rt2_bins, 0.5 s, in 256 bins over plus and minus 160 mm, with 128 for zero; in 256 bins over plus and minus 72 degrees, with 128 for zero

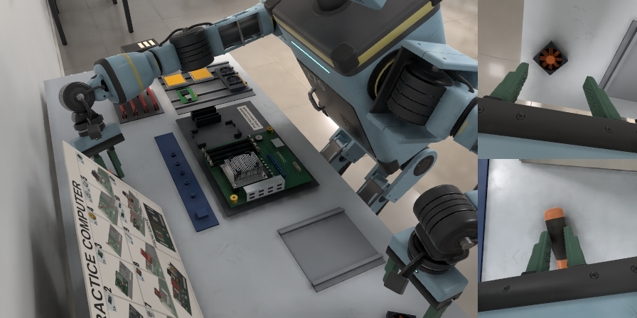R 668 -52 43, -14 43 -89, 94 33 1, 20. L 267 521 98, 0 0 -100, 1 -100 0, 79. Base. Camera 659 735 732, -29 -69 -66, -92 40 -2

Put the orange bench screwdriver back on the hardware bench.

0 124 128 115 128 127 128 254 128 128 128 128 128 128 71 128 128 128
